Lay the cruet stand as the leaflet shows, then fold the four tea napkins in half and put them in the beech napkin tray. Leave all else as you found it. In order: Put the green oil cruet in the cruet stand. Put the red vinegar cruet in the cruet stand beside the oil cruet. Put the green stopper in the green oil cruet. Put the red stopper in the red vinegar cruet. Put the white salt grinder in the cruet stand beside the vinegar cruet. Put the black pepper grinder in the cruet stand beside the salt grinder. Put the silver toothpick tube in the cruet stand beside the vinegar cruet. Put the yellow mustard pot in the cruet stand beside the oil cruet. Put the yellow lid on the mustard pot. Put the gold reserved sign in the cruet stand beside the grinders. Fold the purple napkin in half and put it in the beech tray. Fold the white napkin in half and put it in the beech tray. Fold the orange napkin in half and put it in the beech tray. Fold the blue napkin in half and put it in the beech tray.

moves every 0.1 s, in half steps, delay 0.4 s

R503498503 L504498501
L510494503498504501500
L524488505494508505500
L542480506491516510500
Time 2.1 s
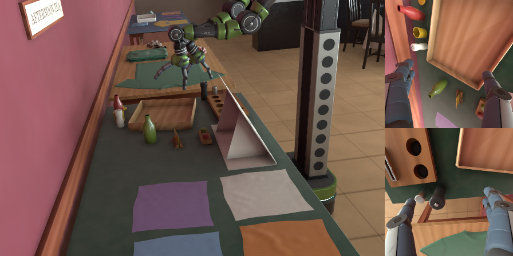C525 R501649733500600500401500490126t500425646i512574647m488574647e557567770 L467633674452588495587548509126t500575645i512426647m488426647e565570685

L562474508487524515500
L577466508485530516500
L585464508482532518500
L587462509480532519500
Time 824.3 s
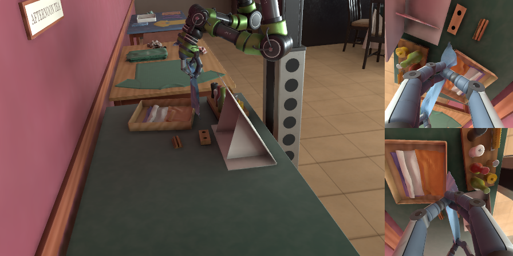C525 R492614685505600494600495501000t500496646i512500645m488505647e573577739 L493616640504600507407507464000t500497643i512486647m488485644e577580596

hold
hold
hold
B500504500
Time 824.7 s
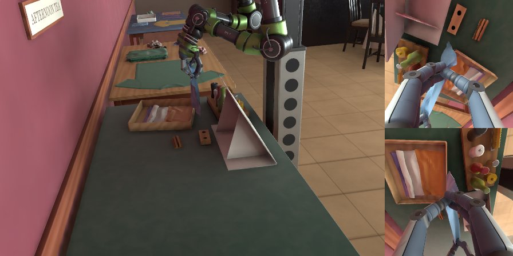C525 R492614685505600494600495501000t500496646i512500645m488505647e573577739 L493616640504600507407507464000t500497643i512486647m488485644e577580596

B500511500
R501500498 B500521500
B500529500
B501538500
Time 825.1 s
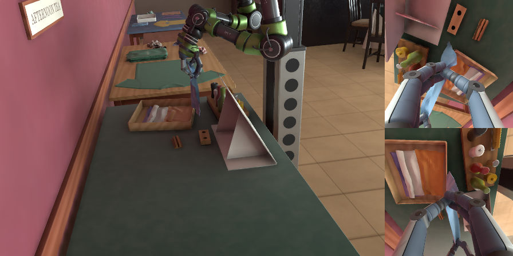C525 R492614685505600494600495501000t500496646i512500645m488505647e573577739 L493616640504600507407507464000t500497643i512486647m488485644e577580596

B501546500
B501553499
B500558499
B501562500
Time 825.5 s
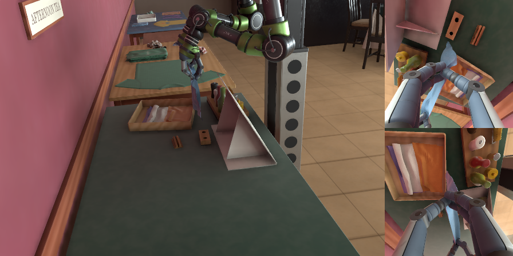C525 R492614677505600494600495501000t500496646i512500645m488505647e574577732 L494616632504600507407507464000t500497643i512486647m488485644e578580588

B501566500
B501569500
B500570499
B501570499
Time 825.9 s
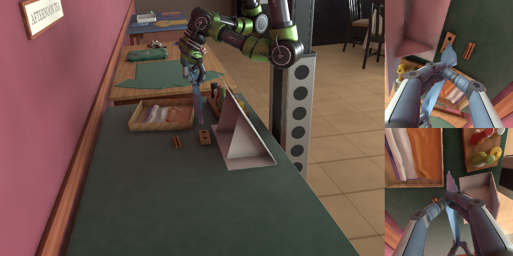C525 R494614654505600494600495501000t500496646i512500645m488505647e576577711 L496616609504600507407507464000t500497643i512486647m488485644e580580568

B501569499
B501567500
B501564500
B501559500
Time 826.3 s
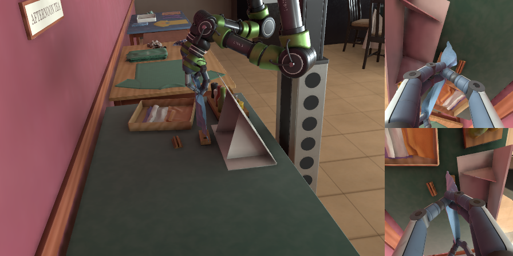C525 R497614622505600494600495501000t500496646i512500645m488505647e579577676 L499616578504600507407507464000t500497643i512486647m488485644e582580533

B500553500
B500546500
B501539500
B501531500
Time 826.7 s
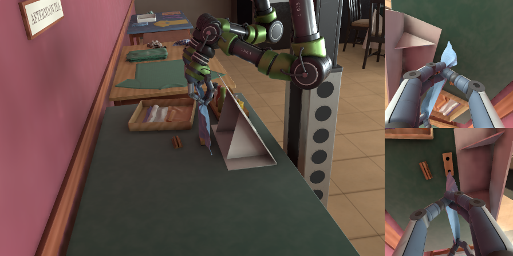C525 R499614596505600494600495501000t500496646i512500645m488505647e581577650 L501616551504600508407507464000t500497643i512486647m488485644e585580507

B500522500
B500512499
hold
hold
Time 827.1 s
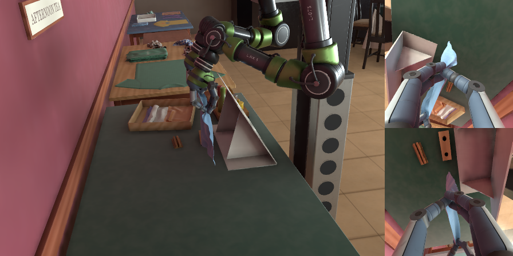C525 R501614580505600494600495501000t500496646i512500645m488505647e583577636 L503616536504600508407507464000t500497643i512486647m488485644e586580493

hold
hold
hold
hold
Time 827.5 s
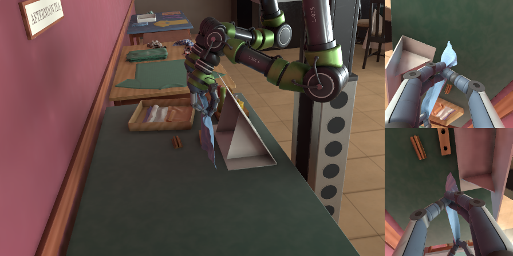C525 R501614576505600494600495501000t500496646i512500645m488505647e583577630 L503616532504600507407507465000t500497643i512486647m488485644e586580487

hold
hold
hold
hold
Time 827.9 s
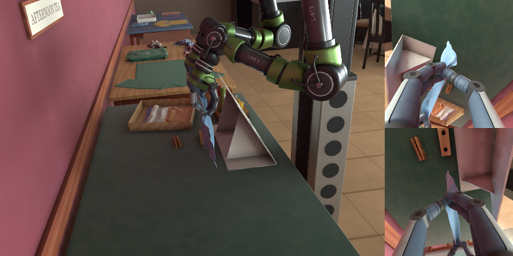C525 R501614577505600494600495501000t500496646i512500645m488505647e583577630 L503616532504600507407507465000t500497643i512486647m488485644e586580487

hold
hold
hold
hold
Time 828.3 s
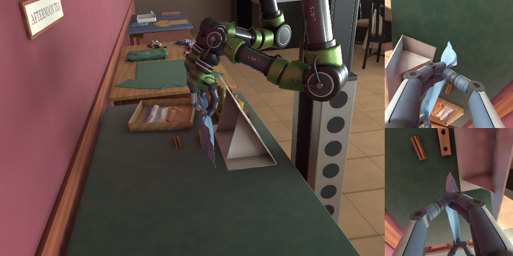C525 R501614577505600494600495501000t500496646i512500645m488505647e583577630 L503616532504600507407507465000t500497643i512486647m488485644e586580487

hold
hold
hold
hold
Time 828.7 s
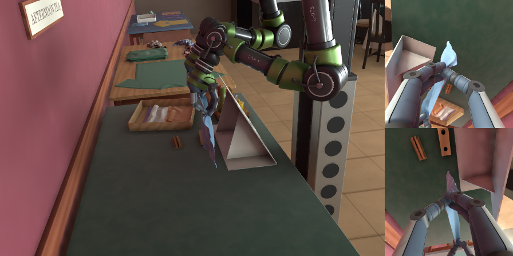C525 R501614577505600494600495501000t500496646i512500645m488505647e583577630 L503616532504600507407507465000t500497643i512486647m488485644e586580487

R502506501 L500506500
R501512498 L501512498
R501524498 L501522498
R497530497 L501528498
R496536499500498500500 L497532497500498500500
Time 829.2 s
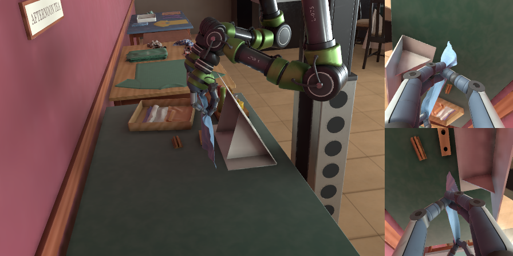C525 R501614577505600494600495501000t500496646i512500645m488505647e583577630 L503616532504600507407507465000t500497643i512486647m488485644e586580487

R494538498 L495534496
R492538498 L493534496
R490536497 L492536498
R487536496 L488536497
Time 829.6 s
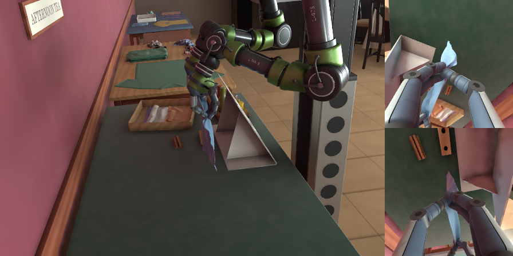C525 R501618576505600494600495501000t500496646i512500645m488505647e583577630 L503620532504600507407507465000t500497643i512486647m488485644e587580487

R485534495499500502500 L485534495501500502500
R482534497499500504500 L483534495501500504500
R480532496 L481532494
R478530496499500504500 L478530496499500504500
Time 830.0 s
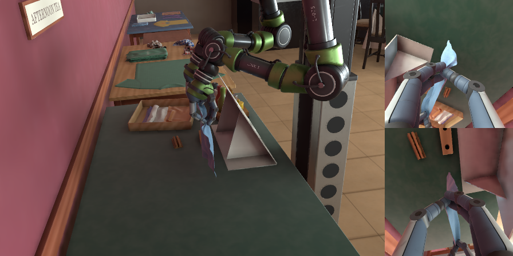C525 R499625576506600494600494501000t500496646i512500645m488505647e583577629 L501626531505600507407507464000t500497643i512486647m488485644e587580487

R476528495499500504500 L476528495498500506500
R476526497500500506500 L474526495498500506500
R474526496500500506500 L473526494500500506500
R472526496500502506500 L472524496500500506500
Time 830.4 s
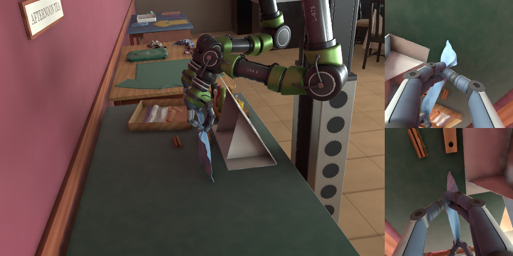C525 R496630575504600494600496501000t500496646i512500645m488505647e582578628 L498632531503600508407505464000t500497643i512486647m488485644e586580488

R472524496498502506500 L472524496500500506500
R472524496498500506500 L472524496500500506500
R471524498498500506500 L472524496500498506500
R471524498500500506500 L472524496500498506500
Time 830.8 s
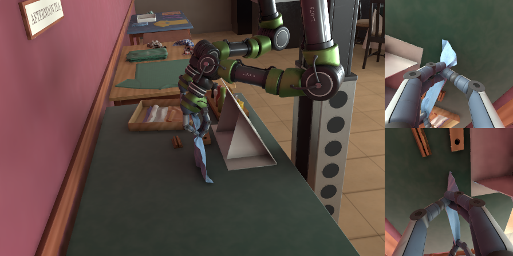C525 R491634574501600494600499501000t500496646i512500645m488505647e580578626 L493636530500600507407503464000t500497643i512486647m488485644e585581490

R471524498500500506500 L472524496498500506500
R471524498500500506500 L472524496498500506500
R471524498500500506500 L471522498498500506500
R471524498498502506500 L471524498500500506500
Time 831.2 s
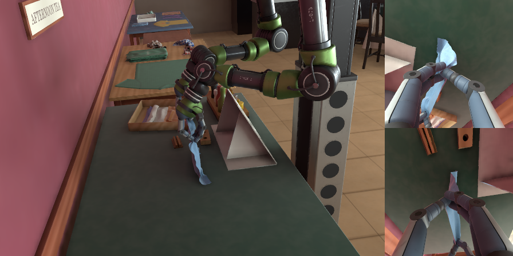C525 R486639574499600493600502501000t500496646i512500645m488505647e578579624 L489640529497600507407500463000t500497643i512486647m488485644e583581492

R471524498498502506500 L471522498500500506500
R471524498498502506500 L472522496500500506500
R472524496500500506500 L472522496
R471524498500500506500 L472524496498500506500
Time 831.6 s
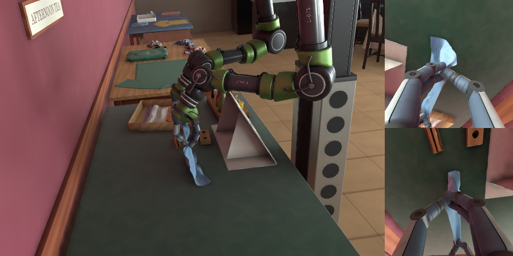C525 R482642573496600493600504501000t500496646i512500645m488505647e576580622 L484643529494600506407497463000t500497643i512486647m488485644e581581493

R473524498500500506500 L471524498498498506500
R471522498500500506500 L471524498500500508500
R471522498500500506500 L471522498
R471524498500500506500 L472522496500500506500
